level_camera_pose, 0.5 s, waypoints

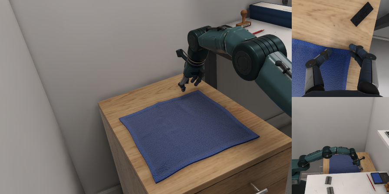R 88 484 869, -17 90 40, 82 -10 57, 39, tips 0 -27 123, 10 26 123, -10 26 123. Camera 524, -8 50 86, 99 15 0
R522621467483590540582490557039t500500500i500500500m500500500

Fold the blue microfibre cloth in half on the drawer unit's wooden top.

R522626465484591538582491557040i500501501m500501501
